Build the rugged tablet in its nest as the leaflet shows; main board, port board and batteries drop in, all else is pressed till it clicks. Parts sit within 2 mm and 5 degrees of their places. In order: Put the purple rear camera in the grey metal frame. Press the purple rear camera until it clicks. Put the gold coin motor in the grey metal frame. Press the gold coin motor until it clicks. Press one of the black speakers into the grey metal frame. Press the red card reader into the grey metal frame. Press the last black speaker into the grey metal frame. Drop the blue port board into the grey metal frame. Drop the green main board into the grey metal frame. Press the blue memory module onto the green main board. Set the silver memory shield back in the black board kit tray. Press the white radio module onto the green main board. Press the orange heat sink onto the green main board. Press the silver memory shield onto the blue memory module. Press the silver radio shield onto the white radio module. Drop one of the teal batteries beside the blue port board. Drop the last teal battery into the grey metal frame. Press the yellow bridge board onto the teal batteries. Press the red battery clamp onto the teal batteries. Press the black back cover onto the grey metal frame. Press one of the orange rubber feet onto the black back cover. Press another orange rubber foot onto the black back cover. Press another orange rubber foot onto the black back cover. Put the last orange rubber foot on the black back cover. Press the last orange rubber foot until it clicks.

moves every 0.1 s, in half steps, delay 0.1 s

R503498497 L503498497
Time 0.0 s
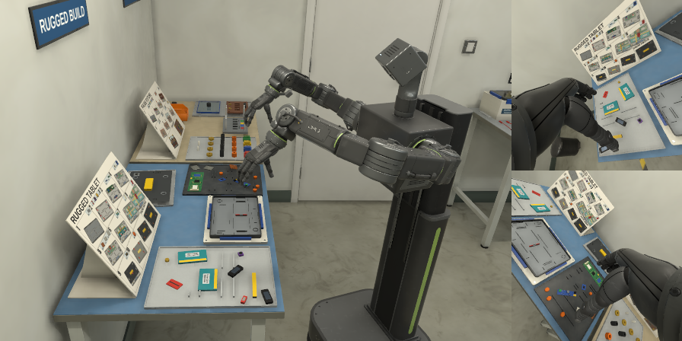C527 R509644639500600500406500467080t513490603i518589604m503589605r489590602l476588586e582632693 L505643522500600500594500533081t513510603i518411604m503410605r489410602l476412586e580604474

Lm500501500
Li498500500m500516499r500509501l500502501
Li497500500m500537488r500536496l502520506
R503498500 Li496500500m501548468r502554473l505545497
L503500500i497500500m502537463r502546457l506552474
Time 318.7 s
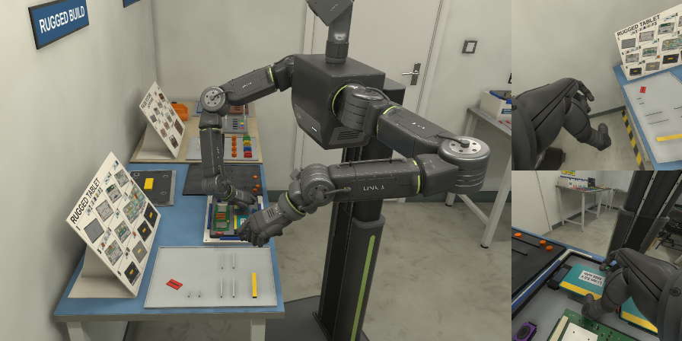C527 R494709589498585552600500504032t514510593i514570592m506538552r491536547l482535543e470614606 L506641443491595530596500529030t513490591i513431591m506464562r492466556l482468550e607588439

R500506497512496493500
R499512493521494485500
R501514492521494485500
R502514493
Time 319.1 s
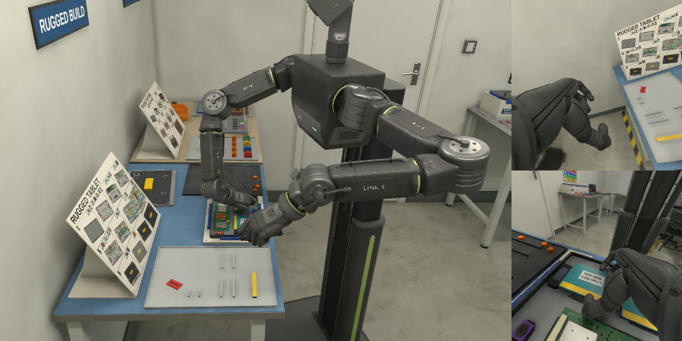C527 R494711589501581558600494506032t514510593i514570592m506538552r491536547l482535543e472618601 L506641443491595530596500529030t513490591i513431591m506464562r492466556l482468550e607588439

R503510497
R501508502
Rt499516495i502482495
hold
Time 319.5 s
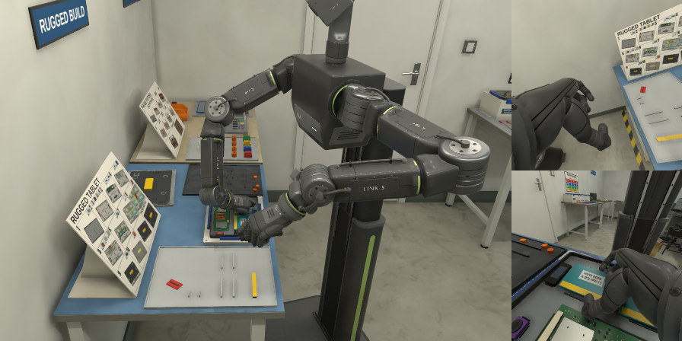C527 R494712588502579561599492507032t515510593i514570592m506538552r491536547l482535543e473620599 L506641443491595530596500529030t513490591i513431591m506464562r492466556l482468550e607588439

hold
hold
R501502502
R502500499
R502500496
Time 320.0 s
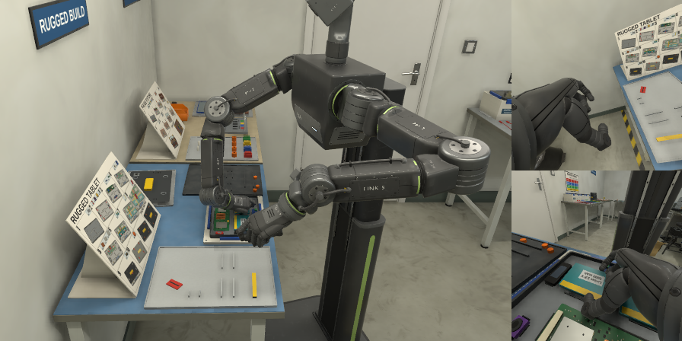C527 R494712588502580561599492507031t515510593i513571592m506538552r491536547l482535543e473620599 L506641443491595530596500529030t513490591i513431591m506464562r492466556l482468550e607588439

R500500494
R497500497
R495500497
R493500498t497516495i502481494
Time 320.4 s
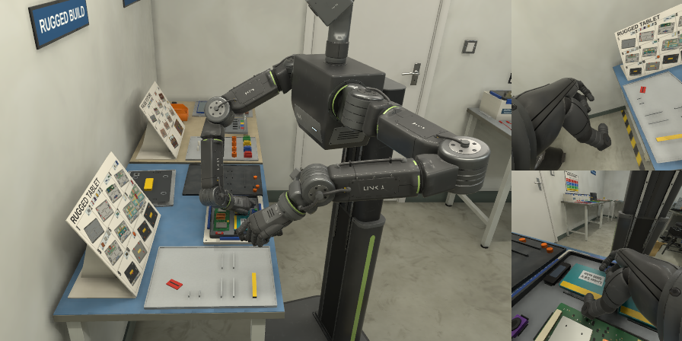C527 R494712587502579561599492507031t515510593i513571593m506538552r491536547l482535543e474621598 L506641443491595530596500529030t513490591i513431591m506464562r492466556l482468550e607588439

R492500499
R493502498500500503500
R494502500497500505500
R497504500496500508500
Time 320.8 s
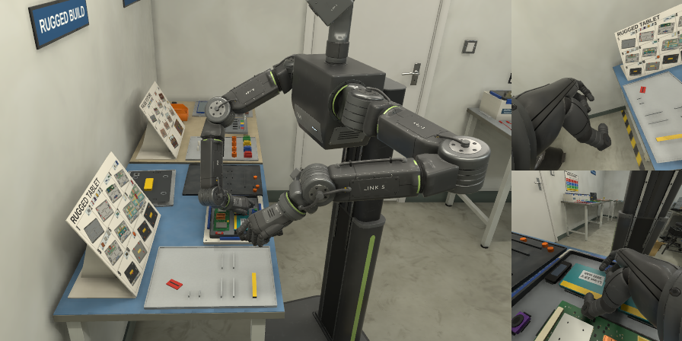C527 R493712587502579561600493507031t515511592i513571593m506538552r491536547l482535543e474620598 L506641443491595530596500529030t513490591i513431591m506464562r492466556l482468550e606588439

R500504500495500510500
R504504502496500508500
R505504503496500508500
hold
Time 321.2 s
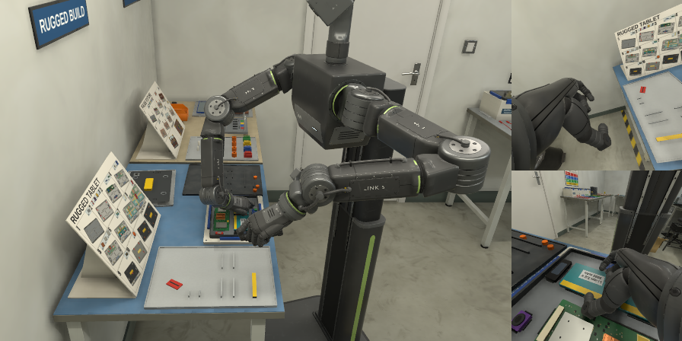C527 R493713587498581559600498507031t515511592i513571593m506538552r491536547l482535543e473619599 L506641443491595530596500529030t513490591i513431591m506464562r492466556l482468550e606588439

hold
hold
hold
R501500502
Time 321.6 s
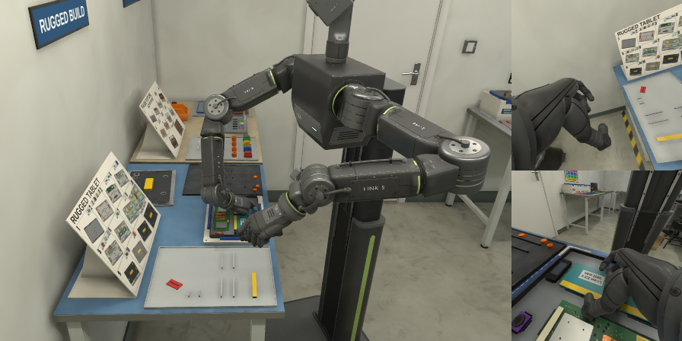C527 R493713587496581559600499507031t514511593i513571593m506538552r491536547l482535543e473619599 L506641443491595530596500529030t513490591i513431591m506464562r492466556l482468550e607588439

hold
hold
R501500502
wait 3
Rt496515495i503481494
R501500502t497515496i503482495 Lt500499500
Rt498507498i501491498 L502504506t501494500i501506500
R501502502t500499500i499500500 L503512513500502500500t501488499i501512500
Ri500501501 L502530524500504500500t501488499i501512500
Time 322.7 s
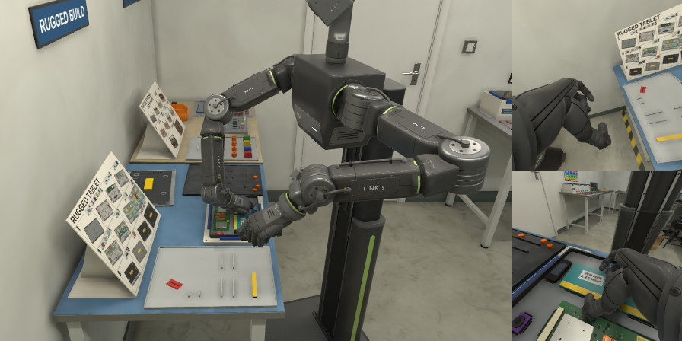C527 R493713587496581559600500507032t514510592i513571592m506538552r491536547l482535543e472619599 L506641444491595530596500529023t513485591i514436591m506464562r492466556l482468550e607588439

R501502502t499498501i499503503 L503548534501506502500t500498499i500501499r500500499
R501496502t500497501i500503504 L503570550503508500500t500495499i500504498m500500498r500500498l500499498
R501490502t499497501m500499502r500499502l500499502 L503590563503510500500t500503500i500502500m499500500r499500500l501500500
R503476503t499501499i500497500m500499510r500498508l501497507 L502606574503512500500t500500501r500500501
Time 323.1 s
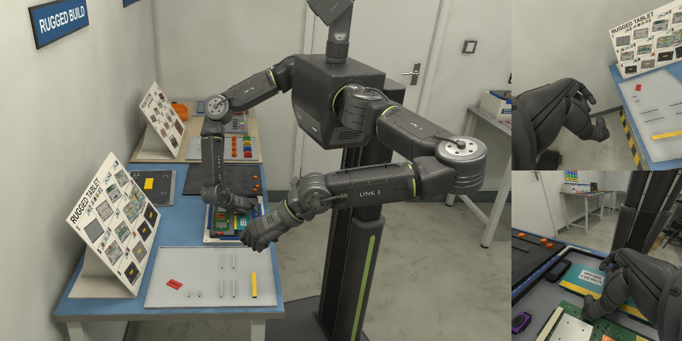C527 R493712587496581558600499507036t514508593i513574596m506538553r491536547l482535543e472618599 L506651450492595531597500526013t514478590i514443590m505464561r492466554l482467549e604588437

R503460503500502500500t499507498i500491498m500499508r500498507l501498506 L502616577503512500500t501499501m500500501r500500501l500500501
R495438507499510498500t499508498i500491497m500500504r500500503l501499503 L502618580504514502500t501495499i501504499m501500500r500500499
R485418513497524500500t500500498i500498496m500500503r500500502l500500502 L505618580504514502500t500499500i500501500m500500501r500499500
R472406523494540500500t500504498i500496496m500500501r500500501l500500501 L504616583504516502500t500498499i500503499m500499500r500499500
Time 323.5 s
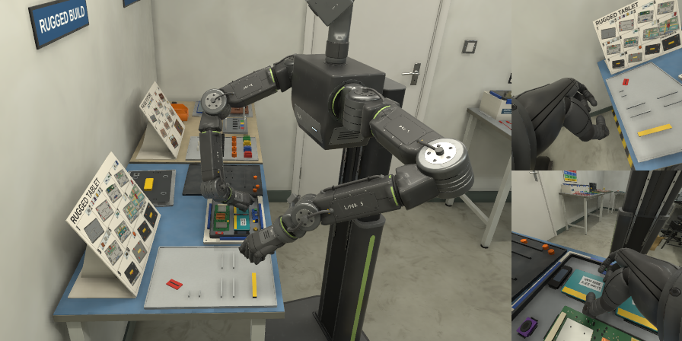C527 R493705588499581558600500503025t513514591i513566593m506537560r491534554l482533549e469612603 L506669461493594533598500519009t514477590i515446591m506464562r492466555l482467550e593589434

R462404532493556501500t500496499i500503498m500500502 L504616583503516500500t500500501i500498501m500500501r500500501
R454410539492568499500r500500501 L504616583504516502500
R450420540492574499500 L507618583506514500500i500498501
R450430540491578502500 L506614579506514500500
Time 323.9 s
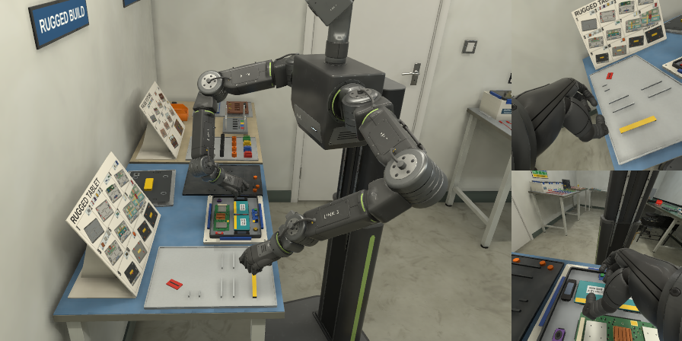C527 R487691592515584552596500472029t513510591i513568591m506537562r491534555l482533550e467601621 L506687472496594535599500511010t514477591i515444592m505464563r492466556l482467550e579596432

R450434543491578502500 L504604573504512502500
R449436545493578504500 L503588560503510500500
R451436547493578504500 L503570547501506502500
R452436548494578505500 L503548531501504502500
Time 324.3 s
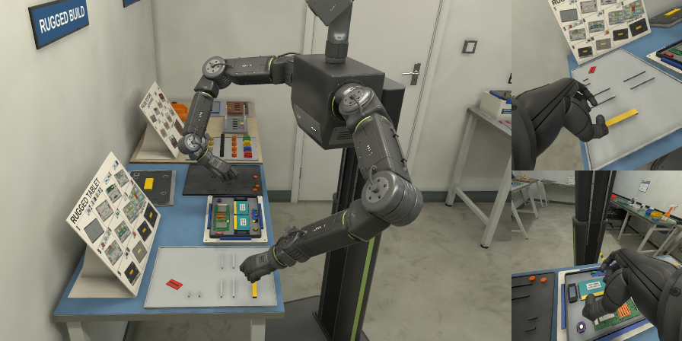C527 R479681598533586538577499436030t513510591i513569591m506537562r491534555l482533550e472594640 L506702482498593537600500505010t514477591i515444592m506464563r492466556l482467550e572609435

R451436547494578508500 L504530520
R453436547494578508500 L503516510
R455436546496578508500 L502508506
R456436545496576508500e580482592
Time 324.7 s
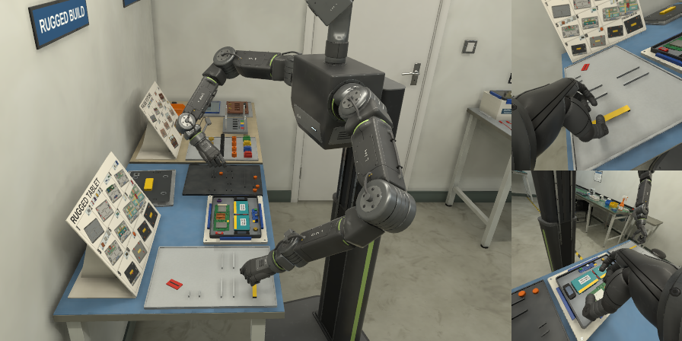C527 R472671604541589520545499411030t513510591i513569591m506537562r491534555l482533550e482588657 L507706485498593538600500504010t514477591i515444592m506464563r492466556l482467550e572613436

R456436545496576508500e590492589
R458436543498576510500e591498580
R458438546499578508500
R459438545499578508500
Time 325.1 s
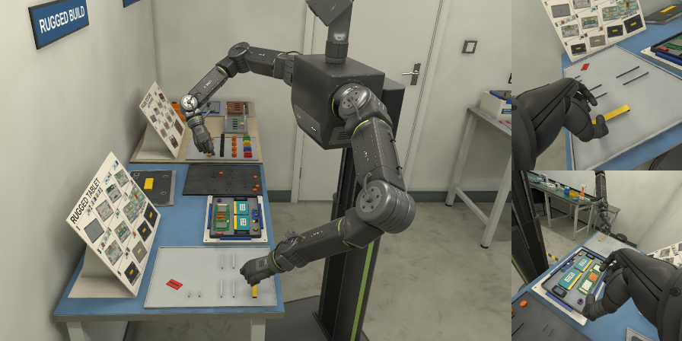C527 R465662610541591502506499400030t513510591i513569591m506537562r491534555l482533550e495587670 L507706485498593538600500504010t514477591i515444592m506464563r492466556l482467550e572613436

R458438543501578510500
R458438540502576509500
R458438540502576509500
R460438539504574507500
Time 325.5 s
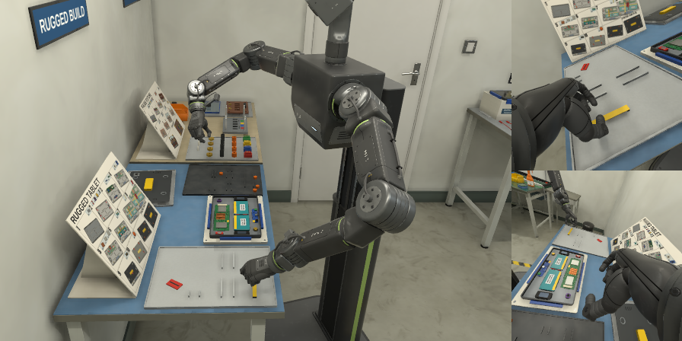C527 R458653616535593487466500406030t513510591i513569591m506537562r491534555l482533550e509587678 L507706485498593538600500504010t514477591i515444592m506464563r492466556l482467550e572613436

R463442537504570507500
R467448533504560507500
R474456528502552506500
R478466521504540505500
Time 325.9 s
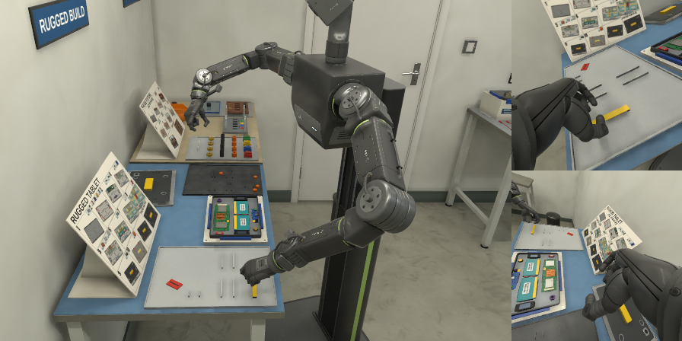C527 R452645621525594479436500423030t513510591i513569591m506537562r491534555l482533550e519588682 L507706485498593538600500504010t514477591i515444592m506464563r492466556l482467550e572613436

R486476514503530503500
R492486509501518502500
R497492505501510502500
hold
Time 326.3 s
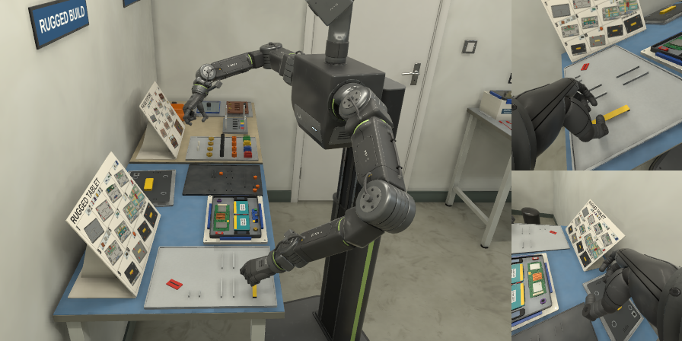C527 R450642623521595477427500432030t513510591i513569591m506537562r491534555l482533550e522588683 L507706485498593538600500504010t514477591i515444592m506464563r492466556l482467550e572613436

hold
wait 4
R503498497
hold
hold
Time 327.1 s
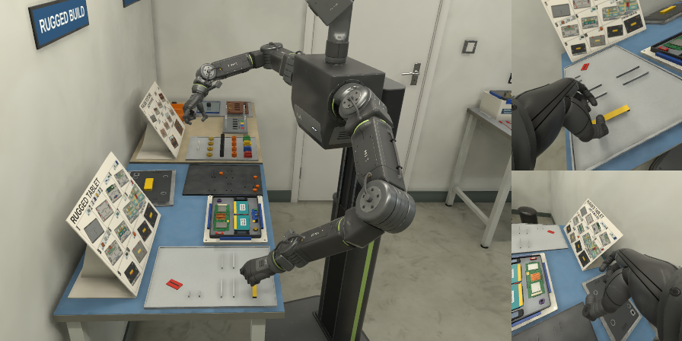C527 R450641623521595477426500433030t513510591i513569591m506537562r491534555l482533550e522588683 L507706485498593538600500504010t514477591i515444592m506464563r492466556l482467550e572613436

R503500497
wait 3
L500508503500502500500
L498516507
L495528510
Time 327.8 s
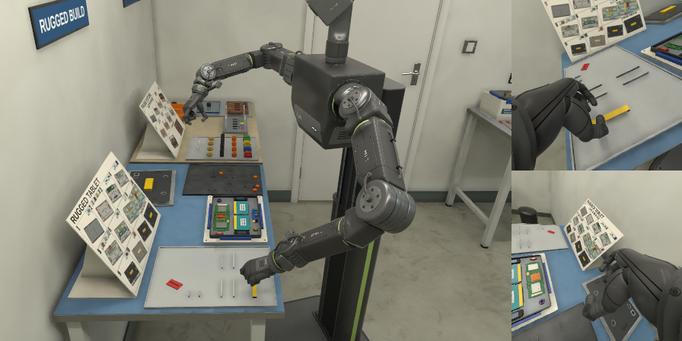C527 R450642623521595477426500433030t513510591i513569591m506537562r491534555l482533550e522588683 L507706485498593538600500504010t514477591i515444592m506464563r492466556l482467550e571614436

L495536512
L496538508
L500534506
L501524502
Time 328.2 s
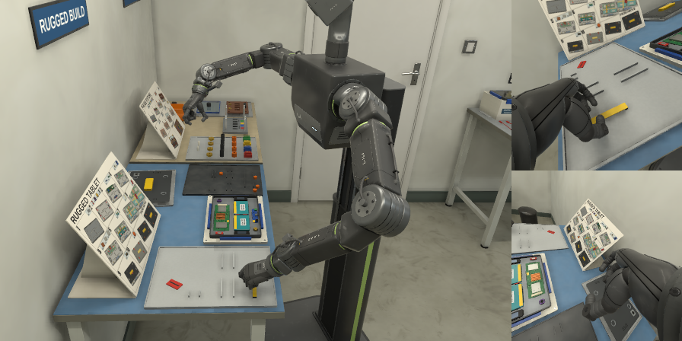C527 R450642623521595477426500433030t513510591i513569591m506537562r491534555l482533550e522588683 L505712487499593538600500503010t514477591i515444592m506464563r492466556l482467550e570618439

L501516502
hold
L502506499
L502502499
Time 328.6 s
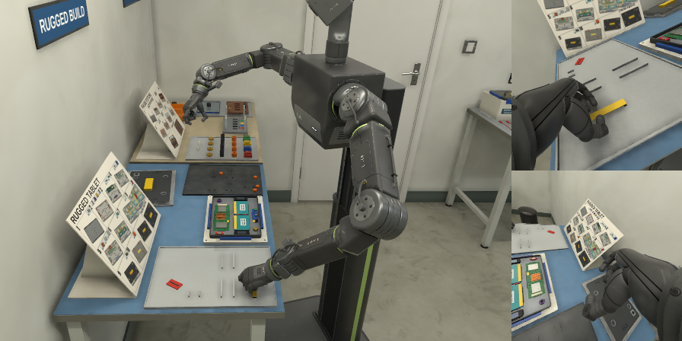C527 R450642623521595477426500433030t513510591i513569591m506537562r491534555l482533550e522588683 L505714487499593538600500503010t514477591i515444592m506464563r492466556l482467550e570620439

hold
hold
L503502500
L504504502t500497500i500503500
Lt500495500i500505500
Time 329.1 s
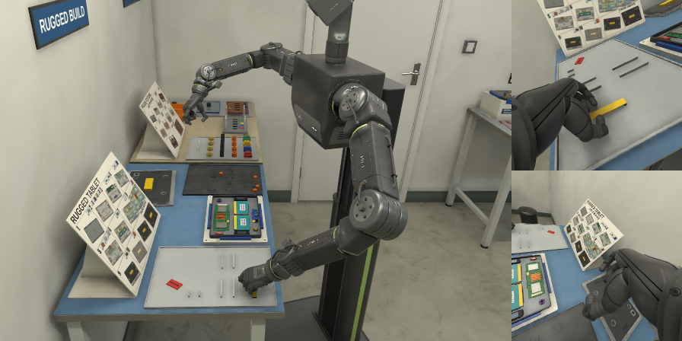C527 R450642623521595477426500433030t513510591i513569591m506537562r491534555l482533550e522588683 L506715487499593538600500503010t514476591i515444592m506464563r492466556l482467550e570621440

Li500505500
L503502500i500505500
Li501505500
Li501505500
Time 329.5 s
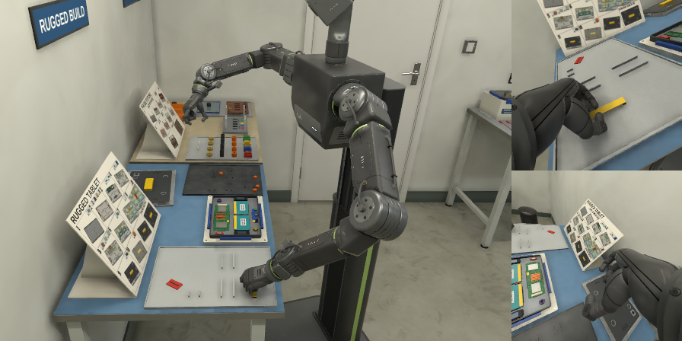C527 R450642623521595477426500433030t513510591i513569591m506537562r491534555l482533550e522588683 L506715487499593538600500503002t515472591i515451592m506464563r492466556l482467550e570621440

Lt500499500i501505500
Lt500500499i500502499m500500499
Lt500497497i500503497m500500498r500500498l501500498
Lm500500497
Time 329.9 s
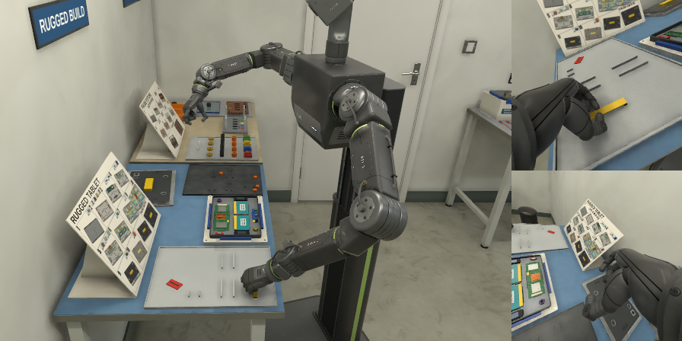C527 R450642623521595477426500433030t513510591i513569591m506537562r491534555l482533550e522588683 L506715487499593538600500503002t514473591i515453592m506464562r492466555l482467550e570621440

Lt501494498i501505498r500500497
Lm500500497l500500498
Lm500500497r500500498
Lt501496498i501504498r500500498l500500498
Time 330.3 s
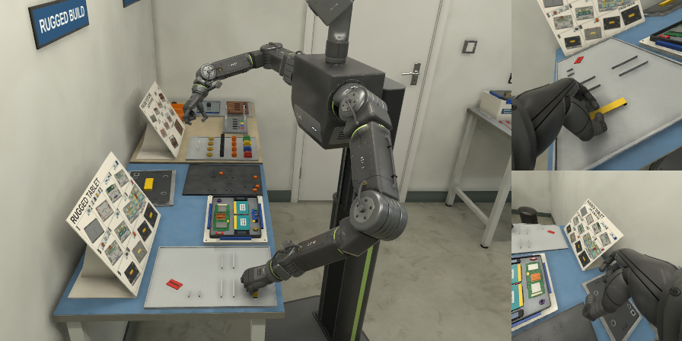C527 R450642623521595477426500433030t513510591i513569591m506537562r491534555l482533550e522588683 L506715487499593538600500503002t515472591i516453592m506464558r492466553l482467547e570621440

Lm500500497r500500498
Lt500495498r500500498l500499498
Lr500499498
hold
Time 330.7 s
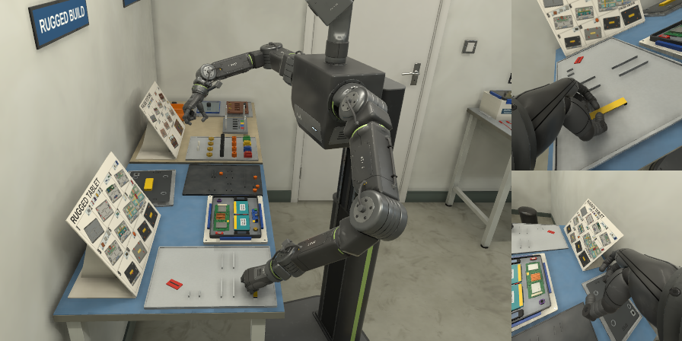C527 R450642623521595477426500433030t513510591i513569591m506537562r491534555l482533550e522588683 L506715487499593538600500503002t515472591i516453592m506464556r492466550l482466545e570621440

L501498502
L500494500
L501490502
L501482502
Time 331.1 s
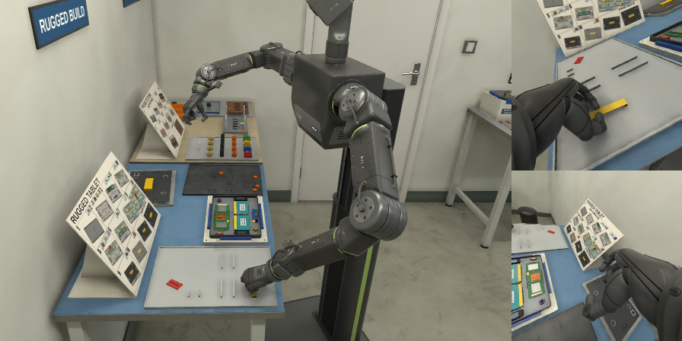C527 R450642623521595477426500433030t513510591i513569591m506537562r491534555l482533550e522588683 L506715487499593538600500503002t514472591i516452592m506464556r492466550l482466545e570621440

L503472503500502500500
L501462510500506500500
L498456525500516500500
L493456545500526500500i500505497m500499499r500499499
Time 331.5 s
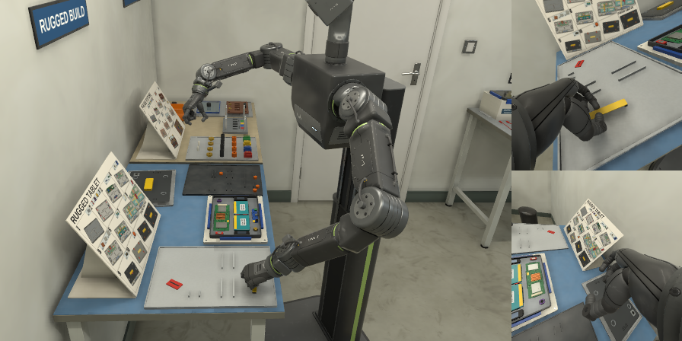C527 R450642623521595477426500433030t513510591i513569591m506537562r491534555l482533550e522588683 L506710489499593537600500501002t514472591i516452592m506464556r492466550l482466545e569617438

L488466570500540500500t501495497
L485478588500550500500
L483490601500556500500t501495498l500499499
L484496605500560500500
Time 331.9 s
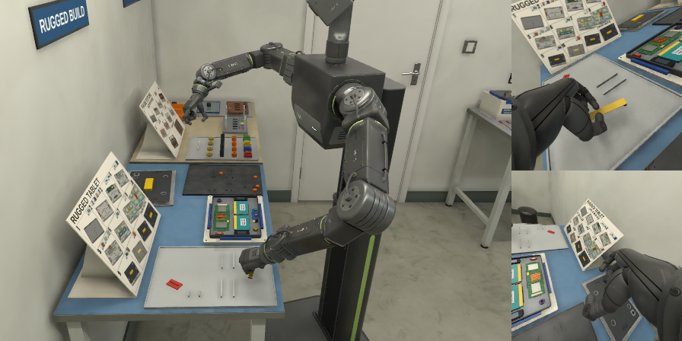C527 R450642623521595477426500433030t513510591i513569591m506537562r491534555l482533550e522588683 L504706501508593537598501478003t514473591i515453592m506463555r492465549l482466544e558614438

L484498605500560500500
L485498607500562500500
L484498605499560498500
L484496608499560498500
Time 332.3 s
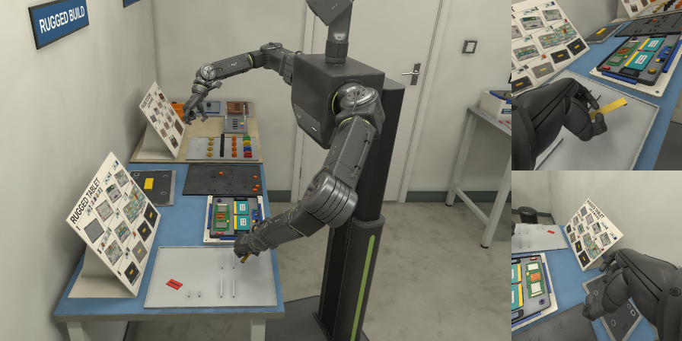C527 R450642623521595477426500433030t513510591i513569591m506537562r491534555l482533550e522588683 L501706517519593533586501448003t514473591i515453592m506463555r492465549l482465544e538613445

L484496608499560498500
L485496609500562500500
L485498609500562500500
L485498609500560500500t502494497i501504499
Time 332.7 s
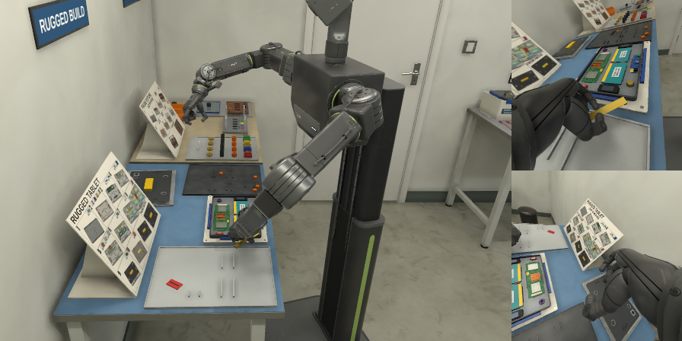C527 R449642623521595477426500433030t513510591i513569591m506537562r491534555l482533550e522588683 L499706534529593525565500424002t514473591i516453591m506463555r492465549l482465544e518610460

L485496609498560501500
L487496608498560501500e422486634
L488494610500560500500e439494632
L487496608500560500500e455506632
